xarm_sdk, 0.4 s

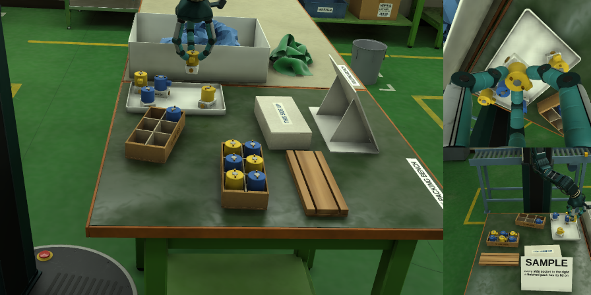R 339 314 119, 0 0 -100, 33 -94 0, 28, tips 0 -23 152, 20 11 152, -19 11 152. Base. Camera 570 -986 586, -9 87 -49, 99 14 7
arm.set_servo_cartesian([338.7, 313.9, 119.2, -180.0, -0.2, 19.1])
arm.set_gripper_position(162)
arm.move_thumb(0.0, -22.5, 152.0)
arm.move_index(19.8, 11.4, 152.1)
arm.move_middle(-18.8, 10.9, 152.0)
base.move(0.0, 0.0, 0.0)

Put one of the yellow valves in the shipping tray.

arm.set_servo_cartesian([336.8, 299.3, 125.1, -179.9, -0.4, 36.9])
arm.set_gripper_position(76)
arm.move_thumb(0.0, -10.4, 146.8)
arm.move_index(3.5, 3.1, 144.1)
arm.move_middle(-3.6, 2.6, 143.9)
